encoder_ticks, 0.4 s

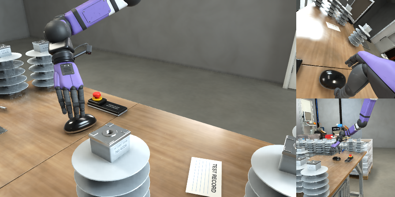R joints 36 22 53 -74 -52 -27, 434 -83 75, 1 -1 -100, 51 86 0, 78, tips 15 1 122, 21 94 122, 4 94 123, -13 94 120, -27 94 102. Torso joints 478. Base. Camera 883 490 428, -74 -52 -42, -57 82 -1
2456,2294,2648,1208,1462,1746,78,15,1,122,21,94,122,4,94,123,-13,94,120,-27,94,102,478,0,0,2048

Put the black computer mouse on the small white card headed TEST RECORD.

2463,2303,2572,1262,1474,1643,93,15,-7,122,21,101,120,4,102,122,-13,102,120,-28,100,99,478,0,0,2048
